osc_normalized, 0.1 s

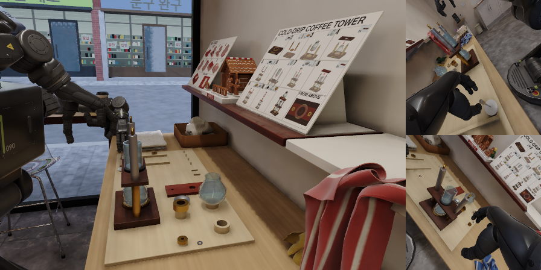R 360 -130 1093, 0 0 -100, 82 57 0, 73, tips 15 3 124, 24 91 125, 6 91 125, -10 41 65, -22 39 59. L 265 402 876, 5 -13 -99, -34 93 -14, 30, tips 15 -24 124, 24 -70 125, 6 -69 125, -10 -40 66, -21 -39 60. Base. Camera 642 -770 1281, 0 96 -27, 100 1 2

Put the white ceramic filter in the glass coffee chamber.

[0.000, 0.000, 0.000, 0.000, 0.000, 0.000, -0.52, 0.000, 0.000, 0.000, 0.000, 0.000, 0.000, 0.000, 0.000, 0.000, 0.000, 0.000, 0.000, 0.000, 0.000, 0.000, 0.004, -0.001, -0.049, 0.000, 0.000, 0.000, 0.36, 0.000, 0.000, 0.000, 0.000, 0.000, 0.000, 0.000, 0.000, 0.000, 0.000, 0.000, 0.000, 0.000, 0.000, 0.000, 0.000, 0.000, 0.000]
